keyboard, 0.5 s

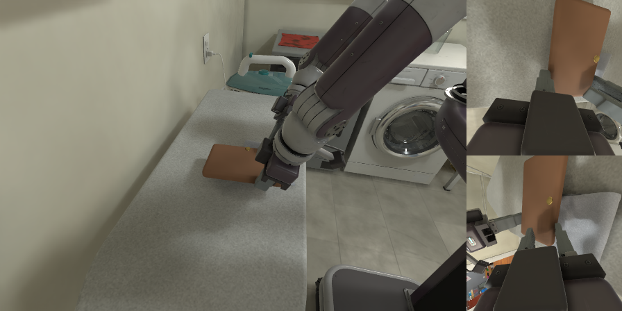R 108 366 491, -44 67 -60, -13 61 78, 43. L 73 380 384, -26 93 27, 26 -21 94, 0. Camera 1314, 2 62 78, 100 -3 0

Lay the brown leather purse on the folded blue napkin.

R> d46 f5 w49 e2 x3 L> d42 f5 w50 e2
